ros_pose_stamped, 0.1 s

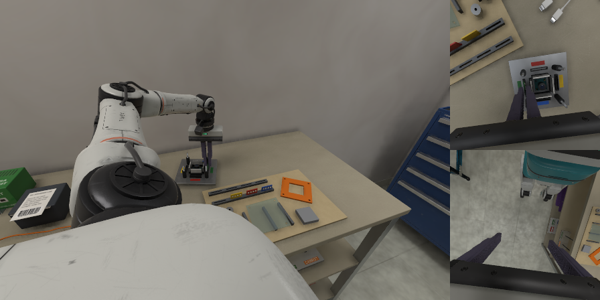R 371 -104 1206, 0 0 -100, 0 100 0, 128. L 256 724 906, 0 0 -100, -94 35 0, 8. Base. Head 70 33. Camera 101 84 1393, 29 79 -54, 94 -34 0
right_pose: {position: {x: 0.3714, y: -0.1036, z: 1.2056}, orientation: {x: 0.000, y: 1.000, z: 0.001, w: 0.000}}
right_gripper: {position: 0.1280}
left_pose: {position: {x: 0.2561, y: 0.7238, z: 0.9056}, orientation: {x: -0.568, y: 0.823, z: 0.000, w: 0.001}}
left_gripper: {position: 0.0075}
base: {forward: 0.0000, left: 0.0000, turn_left: 0.000}
head: {pan: 1.220, tilt: 0.575}

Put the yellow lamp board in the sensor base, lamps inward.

right_pose: {position: {x: 0.3712, y: -0.1039, z: 1.2055}, orientation: {x: 0.000, y: 1.000, z: 0.001, w: 0.000}}
left_pose: {position: {x: 0.2554, y: 0.7219, z: 0.9436}, orientation: {x: -0.583, y: 0.813, z: 0.000, w: 0.001}}
left_gripper: {position: 0.0135}
base: {forward: -0.0001, left: 0.0000, turn_left: 0.000}
head: {pan: 1.219, tilt: 0.575}
